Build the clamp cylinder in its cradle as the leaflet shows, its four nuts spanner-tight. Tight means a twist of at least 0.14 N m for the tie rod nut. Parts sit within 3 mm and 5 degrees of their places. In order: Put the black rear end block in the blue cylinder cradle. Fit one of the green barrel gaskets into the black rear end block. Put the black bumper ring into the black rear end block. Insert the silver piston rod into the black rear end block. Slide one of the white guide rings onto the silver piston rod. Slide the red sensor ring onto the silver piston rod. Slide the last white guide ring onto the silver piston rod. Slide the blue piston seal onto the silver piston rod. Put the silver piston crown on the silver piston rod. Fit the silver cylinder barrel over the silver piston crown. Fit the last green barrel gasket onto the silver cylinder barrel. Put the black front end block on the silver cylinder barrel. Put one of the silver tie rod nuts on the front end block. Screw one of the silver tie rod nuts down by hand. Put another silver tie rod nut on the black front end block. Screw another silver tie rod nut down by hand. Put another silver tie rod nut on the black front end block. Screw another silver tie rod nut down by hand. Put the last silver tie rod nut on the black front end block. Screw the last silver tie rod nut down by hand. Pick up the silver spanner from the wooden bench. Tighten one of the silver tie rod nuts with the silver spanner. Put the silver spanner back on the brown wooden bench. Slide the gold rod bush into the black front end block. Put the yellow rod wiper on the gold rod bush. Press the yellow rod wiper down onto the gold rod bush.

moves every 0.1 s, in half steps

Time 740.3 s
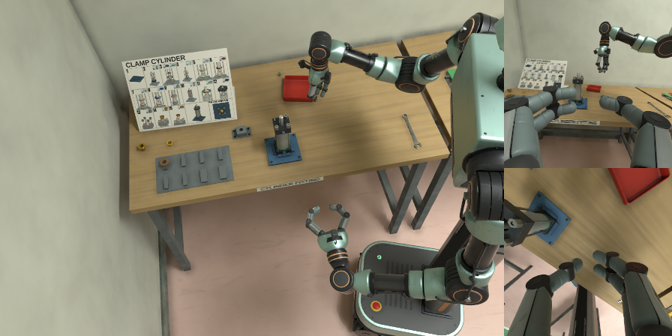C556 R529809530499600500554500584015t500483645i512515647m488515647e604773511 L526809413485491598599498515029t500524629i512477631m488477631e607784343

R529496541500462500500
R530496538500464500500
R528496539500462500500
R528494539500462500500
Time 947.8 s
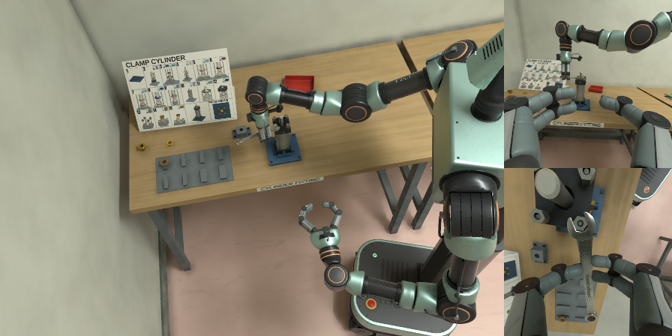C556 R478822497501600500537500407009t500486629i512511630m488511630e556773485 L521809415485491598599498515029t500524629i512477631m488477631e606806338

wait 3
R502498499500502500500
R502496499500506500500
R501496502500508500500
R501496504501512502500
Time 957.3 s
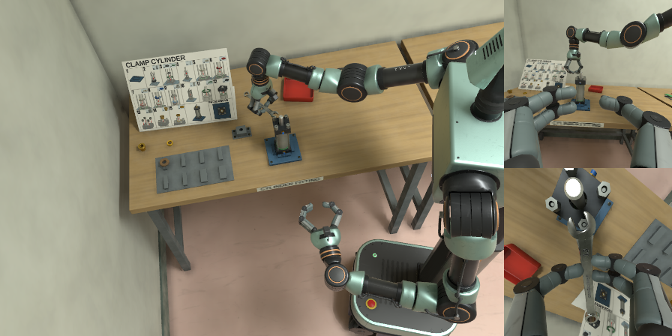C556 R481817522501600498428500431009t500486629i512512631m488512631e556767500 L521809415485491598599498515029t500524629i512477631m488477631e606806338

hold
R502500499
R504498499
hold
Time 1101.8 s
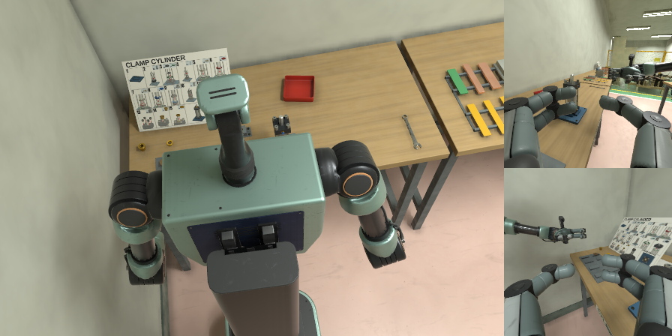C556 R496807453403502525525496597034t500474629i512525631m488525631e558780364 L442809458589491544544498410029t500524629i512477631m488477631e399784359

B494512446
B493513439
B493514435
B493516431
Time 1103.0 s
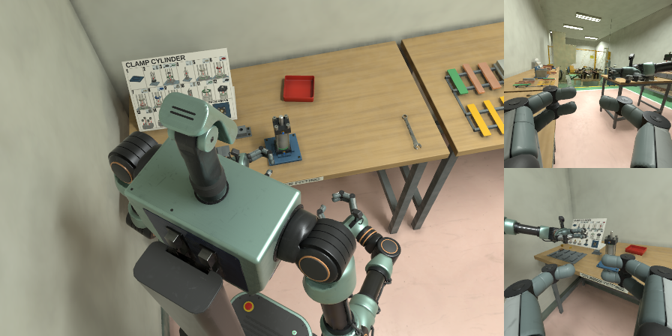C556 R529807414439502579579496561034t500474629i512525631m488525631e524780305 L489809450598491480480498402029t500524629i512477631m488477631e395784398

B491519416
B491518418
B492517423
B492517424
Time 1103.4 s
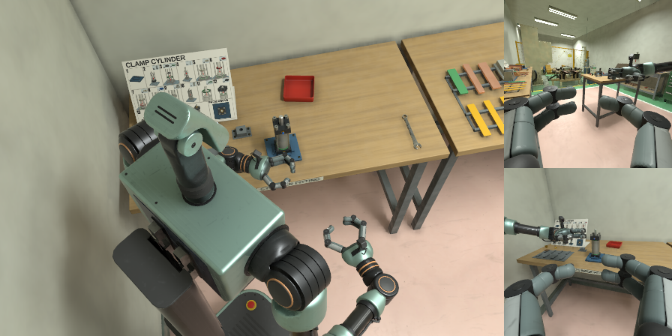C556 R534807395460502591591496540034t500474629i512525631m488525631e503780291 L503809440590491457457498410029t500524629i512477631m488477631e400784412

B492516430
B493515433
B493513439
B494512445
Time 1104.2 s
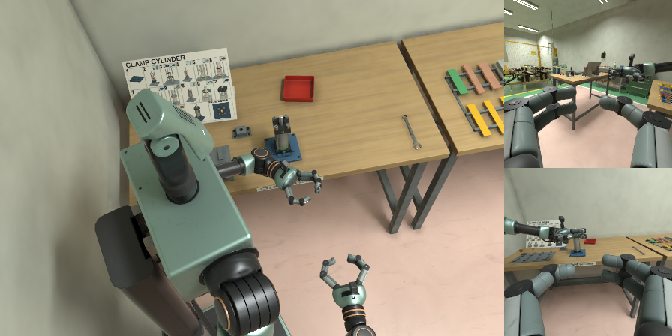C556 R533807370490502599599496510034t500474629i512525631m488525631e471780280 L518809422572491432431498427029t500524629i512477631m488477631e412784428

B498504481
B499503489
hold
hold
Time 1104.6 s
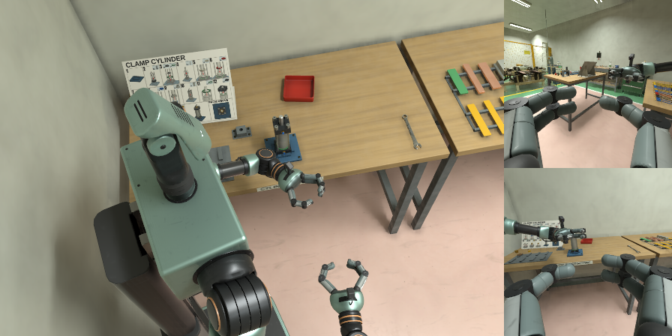C556 R532807366495502600600496505034t500474629i512525631m488525631e467780280 L520809419569491428428498431029t500524629i512477631m488477631e413784429

hold
hold
L489500506501500502500t500503500i500498500m500498500
L480504515504498505500t500507500i500494500m500494500
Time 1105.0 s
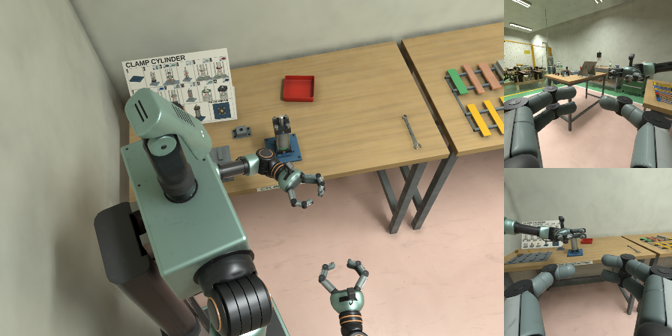C556 R532807366495502600600496506034t500474629i512525631m488525631e467780280 L519809420569491428428498431030t500524629i512477631m488477631e413784430

L471508525505498507500
L464512532508498510500
L456518537508498512500
L449522541509496514500
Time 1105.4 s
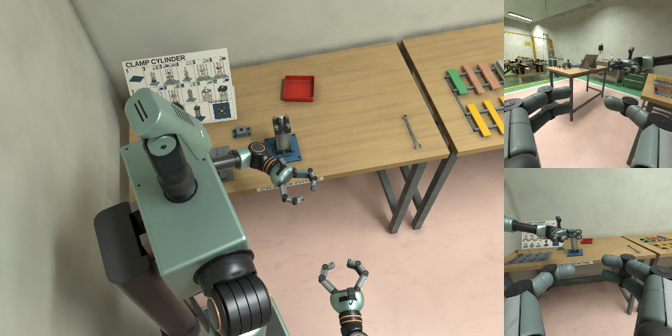C556 R532807366495502600600496506034t500474629i512525631m488525631e467780280 L514811425570498429429497430041t500530629i512471631m488472631e406781435

L437524550510496518500
L431522556513496519500
L429524559514496521500
L429524559514496521500
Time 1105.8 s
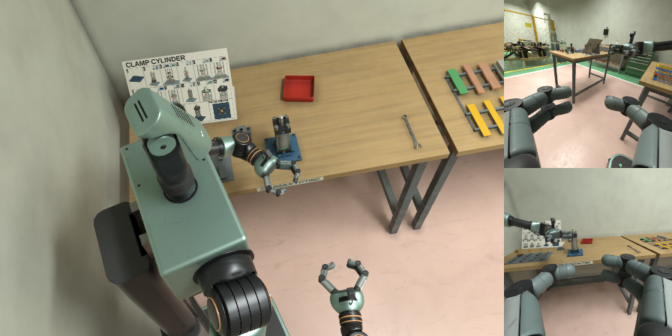C556 R532807366495502600600496506034t500474629i512525631m488525631e467780280 L501817436572514431432494427042t500531629i512471631m488471631e393773446

L429524559514494521500
L431522558514494521500
L430524560514496521500
L433528562514496521500
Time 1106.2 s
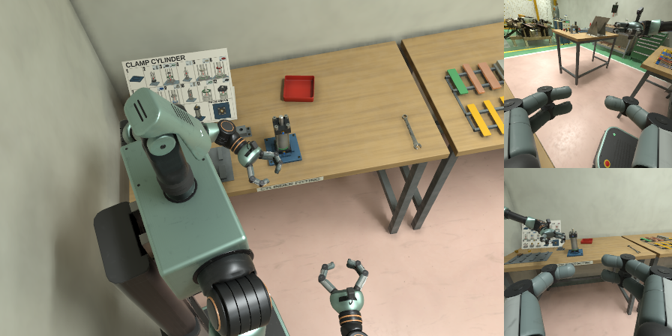C556 R532807367495502600600496506034t500474629i512525631m488525631e467780280 L486822449570531436435491424042t500531629i512471631m488471631e384761458

L434530559514494521500
L432528555514494521500
L431528552514496521500
L429530552514496521500
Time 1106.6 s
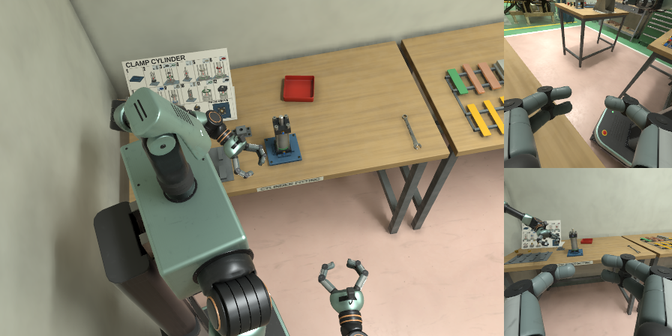C556 R532807367495502600600496506034t500474629i512525631m488525631e467780280 L472829462567548443440489421042t500531629i512471631m488471631e379749467

L431530556514496521500
L428530561514496521500
L430526560514494523500
L432522560516494522500
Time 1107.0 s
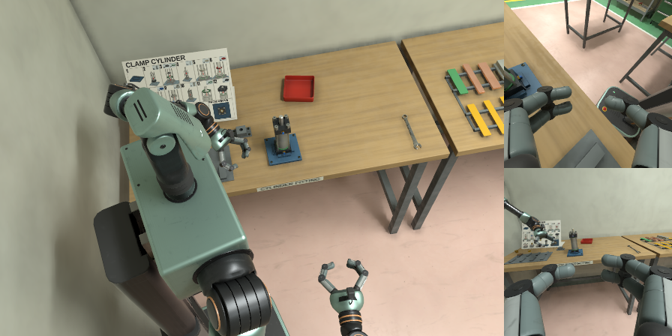C556 R532807367495502600600496506034t500474629i512525631m488525631e467780280 L455837477559565451445488418042t500531629i512471631m488471631e378740473

L433518557516496522500
L432516555514496521500
L432516553514496523500
L431514552514496523500
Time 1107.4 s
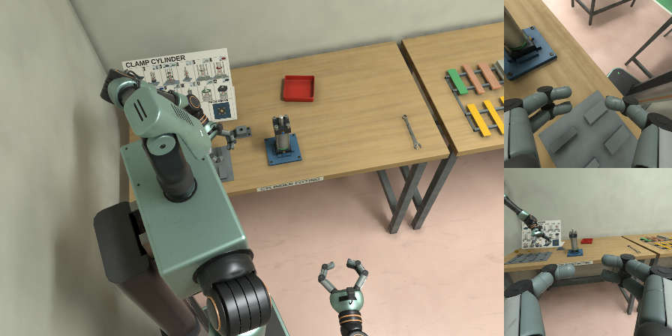C556 R532807367495502600600496506034t500474629i512525631m488525631e467780280 L440841490549578461449489415042t500531629i512471631m488471631e379732478

L429514550514494523500
L426514549514494523500
L424512550514496523500
L423510552516496522500
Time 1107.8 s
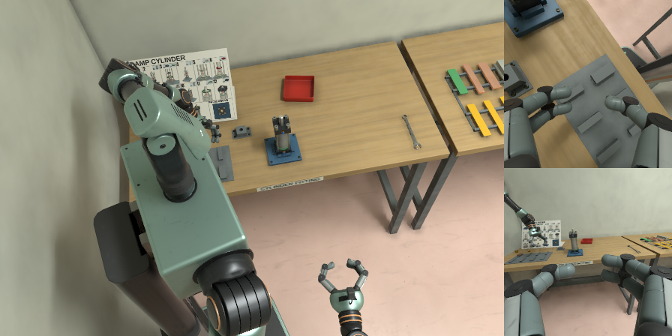C556 R532807367495502600600496506034t500474629i512525631m488525631e467780280 L425844501536589471454490412042t500531629i512471631m488471631e380726481

L423512552516496522500
L420514551515494524500
L420514549514494523500
L415512549514496523500
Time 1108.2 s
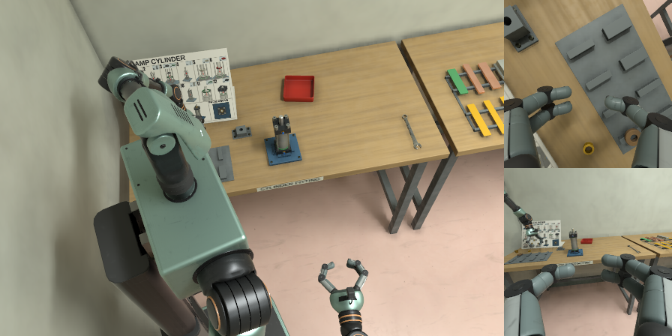C556 R532807367495502600600496506034t500474629i512525631m488525631e467780280 L408847513522596482459492409042t500531629i512471631m488471631e380726481

L413510543514496521500
L412508533513496519500
L411510525512496517500
L409512517510496516500
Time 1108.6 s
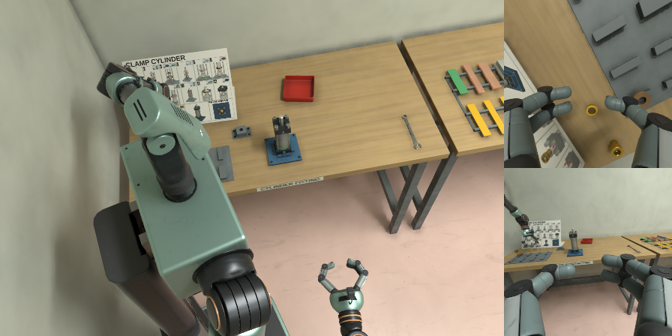C556 R532806367495502600600496506034t500474629i512525631m488525631e467780280 L389850521509599491462495407042t500531629i512471631m488471631e378729478

L410510508509498514500
L409506500508498510500
L416506491505500507500
L421506485504500505500
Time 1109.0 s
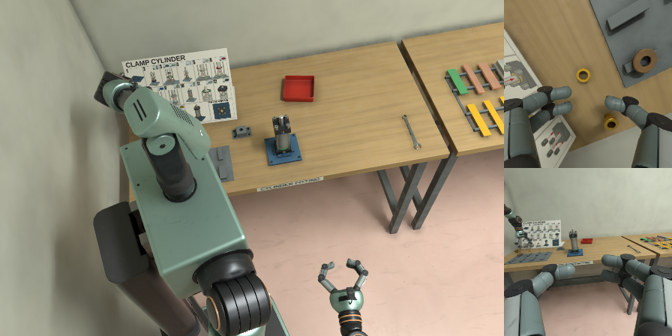C556 R532806367495502600600496506034t500474629i512525631m488525631e467780280 L370852522502600496464497407042t500531629i512471631m488471631e375733474

L431504484504498505500
L437502484
L443500484501500504500
L455500486501500504500
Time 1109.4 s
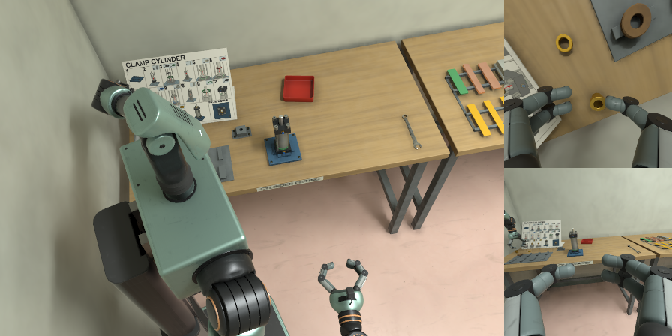C556 R532806367495502600600496506034t500474629i512525631m488525631e467780280 L356853520500600498465498406042t500531629i512471631m488471631e373736470

L460502489
L470506492503500501500
L483512493
L494514496
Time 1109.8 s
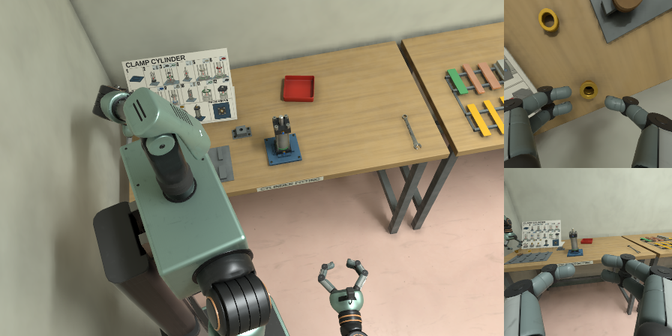C556 R532806367495502600600496506034t500474629i512525631m488525631e467780280 L350855518499600499465499406042t500531629i512471631m488471631e373740468

L499510498
hold
L502498499
hold
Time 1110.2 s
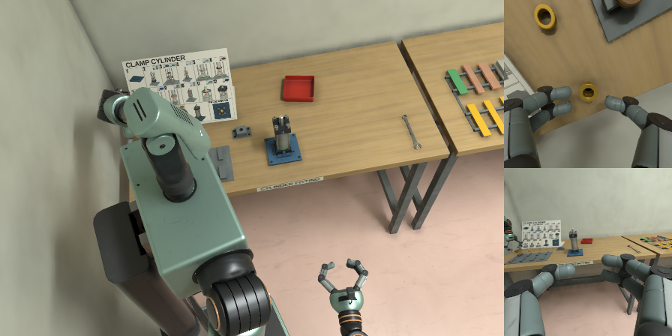C556 R532806367495502600600496506034t500474629i512525631m488525631e467780280 L350857518499600499465499406042t500531629i512471631m488471631e374742467

hold
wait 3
L502498499
hold
hold
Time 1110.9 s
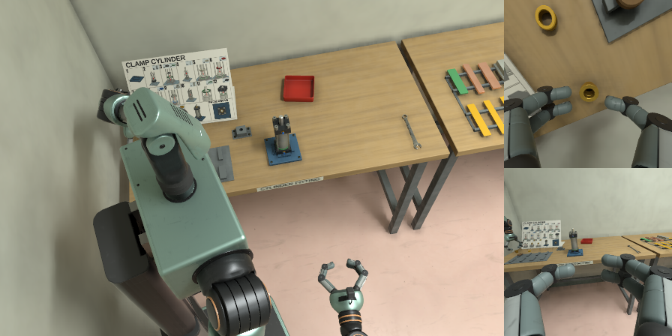C556 R532806367495502600600496506034t500474629i512525631m488525631e467780280 L350857518499600499465499407042t500531629i512471631m488471631e374742467

hold
Lt500499500i500501500m500501500
L501502497
L501504497
L501506497
L500506500
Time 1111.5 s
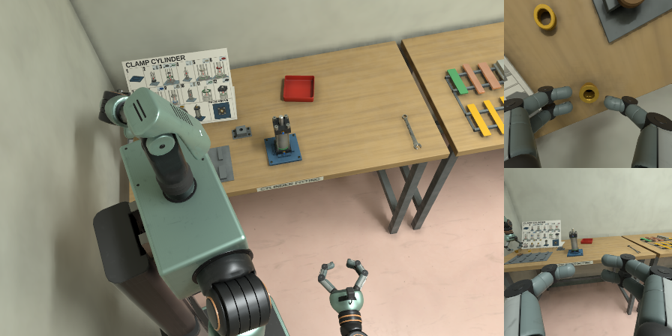C556 R532806367495502600600496506034t500474629i512525631m488525631e467780280 L350858518499600499465499406041t500530629i512472631m488472631e375744467

L500508500
L500506500
L502504499
hold
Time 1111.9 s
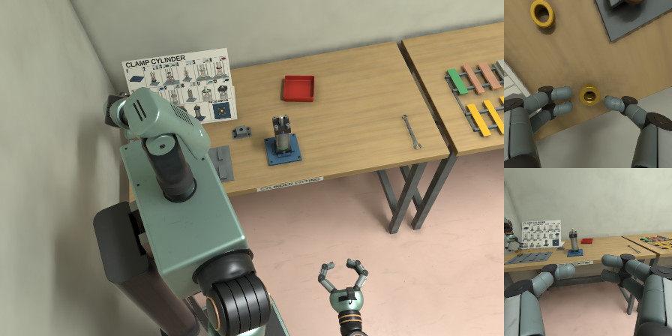C556 R532806367495502600600496506034t500474629i512525631m488525631e467780280 L350859518499600499465499406041t500530629i512472631m488472631e378747467

hold
L499500498
hold
hold
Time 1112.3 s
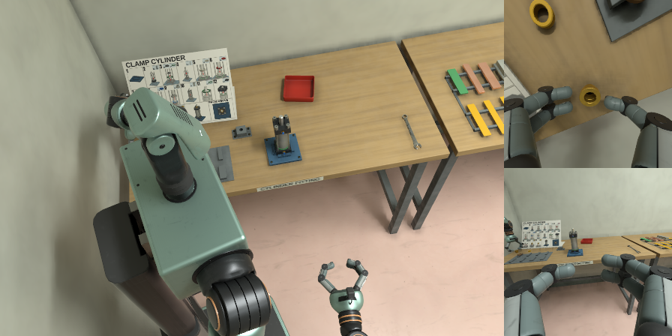C556 R532806367495502600600496506034t500474629i512525631m488525631e467780280 L350860518499600499465499407041t500530629i512472631m488472631e378748467

hold
hold
L501496496
L502496495
L502496493
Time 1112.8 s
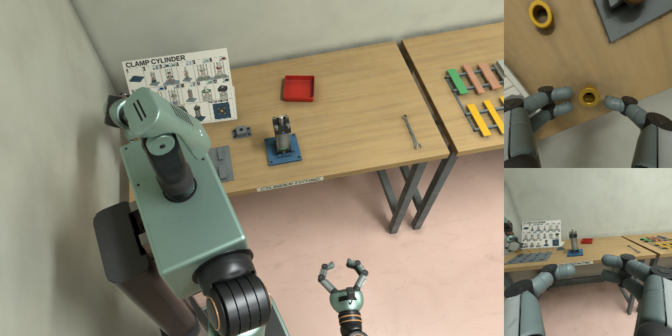C556 R532806367495502600600496506034t500474629i512525631m488525631e467780280 L350859518498600499465498406041t500530629i512472631m488472631e377747467

L502498493
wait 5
Lt500499500i500501500m500501500
Lt500497499i500503499m500503499
L502498499t500499500i500501500m500501500
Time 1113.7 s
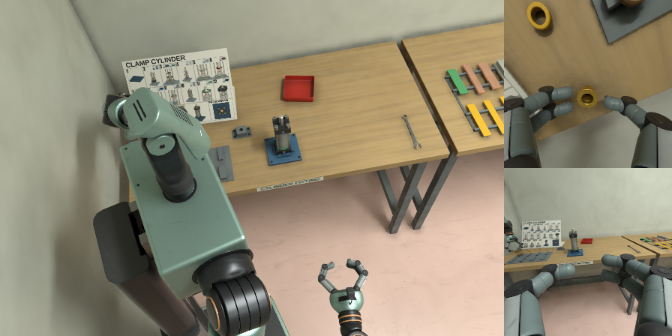C556 R532806367495502600600496506034t500474629i512525631m488525631e467780280 L350860517499600499465499406038t500528629i512473630m488474630e376746467

Lt500497499i500502499m500502499
Lt500500501i500501500m500500501
L499500498t500498500i500502500m500502500
Lt500499501m500501501
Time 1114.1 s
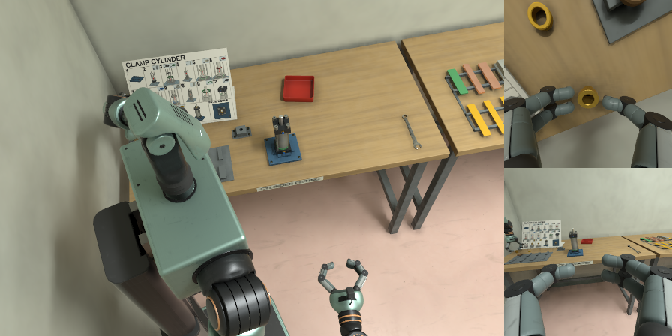C556 R532806367495502600600496506034t500474629i512525631m488525631e467780280 L350860517499600499465499407036t500527629i512474630m488474631e377747467

Lt500499500m500502500
Lm500500501
Lm500499500
Lm500499500
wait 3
Lt500492500i500508500m500509499
Lt500499500i500501500m500501499
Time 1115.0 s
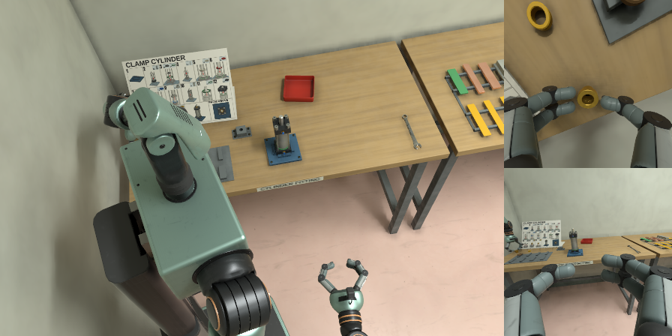C556 R532806367495502600600496506034t500474629i512525631m488525631e467780280 L350860517499600499465499406028t500523629i512478630m488478631e377747467

Lt500497499i500502499m500503499
Lt500498500i500505500m500505500
Li500504500m500504500
Lt500497501i500504501m500504501
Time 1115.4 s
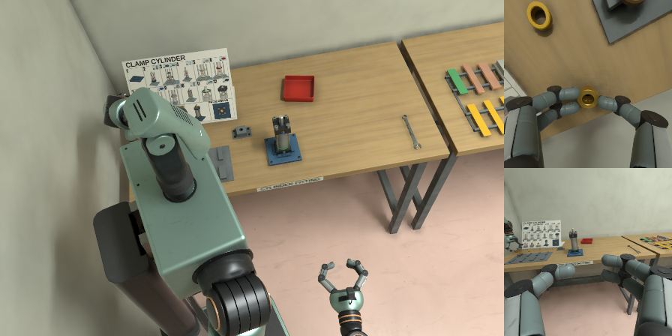C556 R532806367495502600600496506034t500474629i512525631m488525631e467780280 L350860517499600499465499406022t500521629i512482630m488481631e377747467

Lt500501500i500501500m500500501
Lt500499499m500502499
Lt500497498i500502499m500503498
Lt500496498i500503499m500504498
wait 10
L501496497
L501492497
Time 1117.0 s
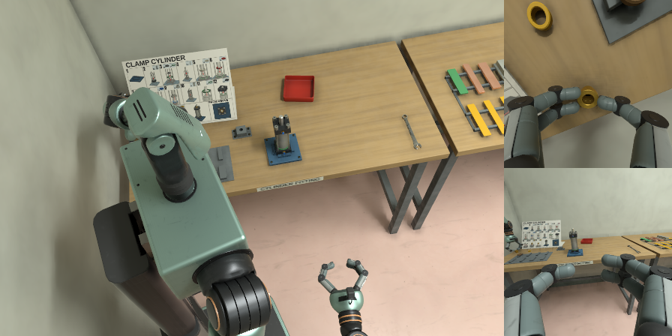C556 R532806367495502600600496506034t500474629i512525631m488525631e467780280 L350860517499600499465498406022t500521629i512483630m488481631e377747467

L499488498
L499486498
L499486498
L499484498
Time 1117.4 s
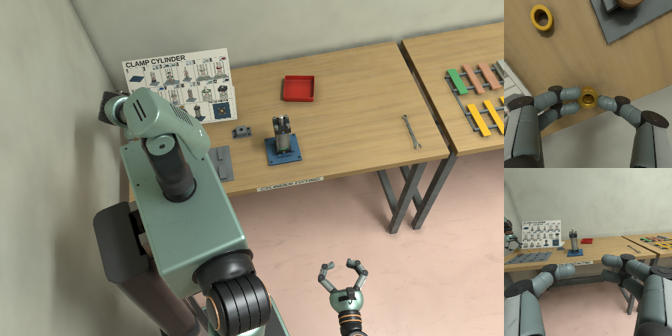C556 R532806367495502600600496506034t500474629i512525631m488525631e467780280 L350858517498600499465498407022t500521629i512483630m488481631e374743467

L499484498
L499484496
L501488497
hold
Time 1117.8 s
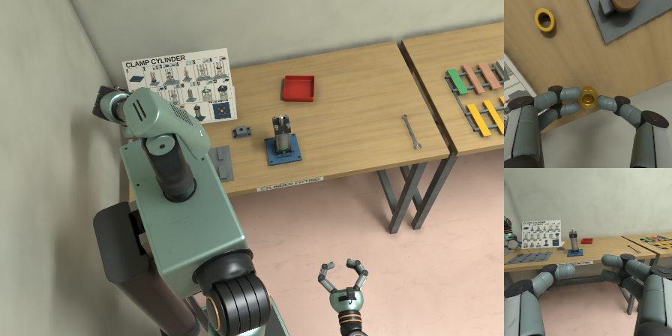C556 R532806367495502600600496506034t500474629i512525631m488525631e467780280 L350855517498600499465498407022t500521629i512483630m488481631e372739468

L501498497
hold
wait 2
L509496501
L518494502
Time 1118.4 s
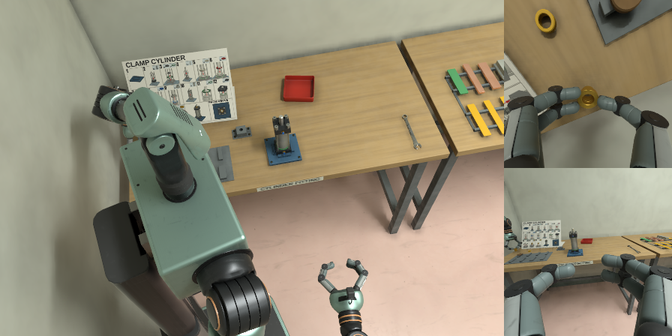C556 R532806367495502600600496506034t500474629i512525631m488525631e467780280 L350855517499600499465499406022t500521629i512483630m488481631e372739468

L525494506
L530496507
L542494511
L551494512
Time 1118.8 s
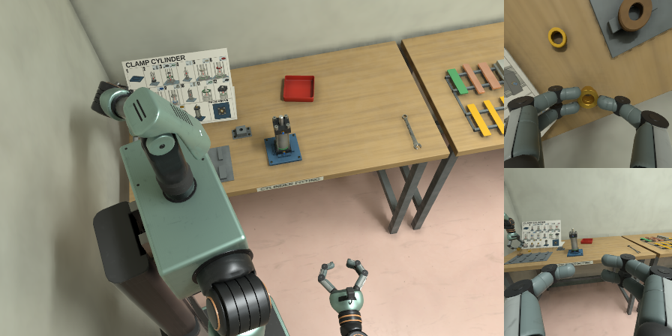C556 R532806367495502600600496506034t500474629i512525631m488525631e467780280 L357855519498600499465498406022t500521629i512483630m488481631e372736470

L558492516
L562494514
L569490514
L573488515
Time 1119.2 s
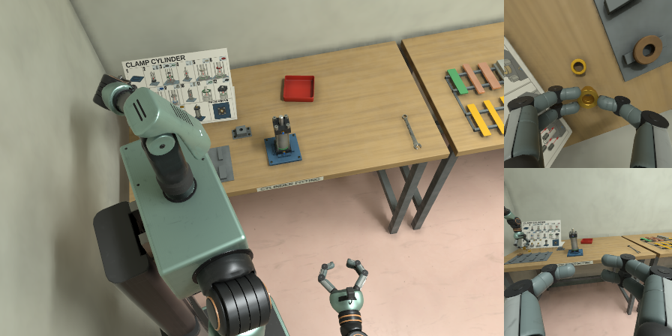C556 R532806367495502600600496506034t500474629i512525631m488525631e467780280 L370854522498600499465498406022t500521629i512483630m488481631e375733474

L574488517
L574492517500498500500
L574488517
L573484515
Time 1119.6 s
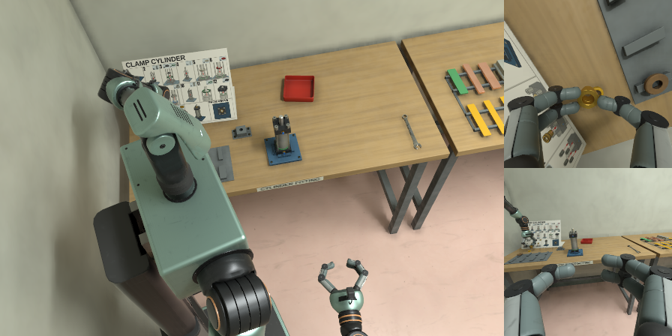C556 R532806367495502600600496506034t500474629i512525631m488525631e467780280 L385852526498600499465498406022t500521629i512483630m488481631e378732477

L574482510
L575482508
L574480506
L567478504
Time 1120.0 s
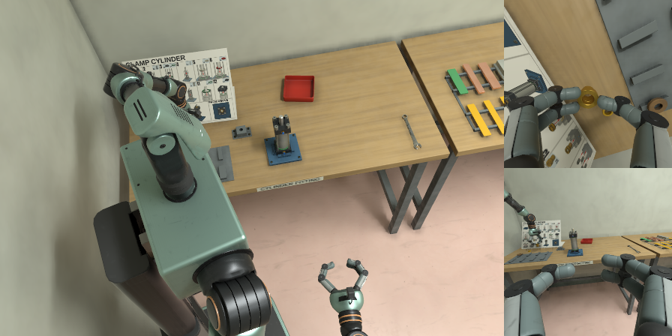C556 R532807367495502600600496506034t500474629i512525631m488525631e467780280 L401849528498600499465498406022t500521629i512483630m488481631e382730481

L568476502
L568474500
L572474500
L575474501
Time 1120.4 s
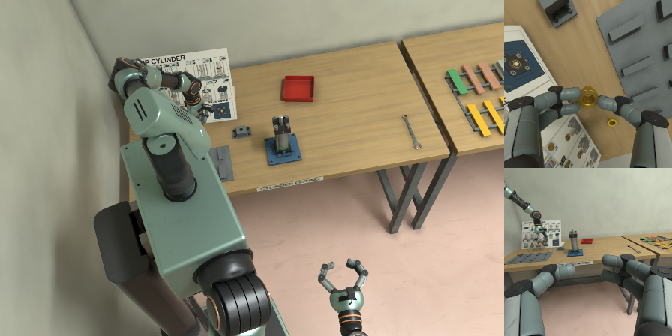C556 R532807367495502600600496506034t500474629i512525631m488525631e467780280 L415844529498600499465498406022t500521629i512483630m488481631e385729484

L577472503
L576470499
L573466496
L568462493i500504498m500504499
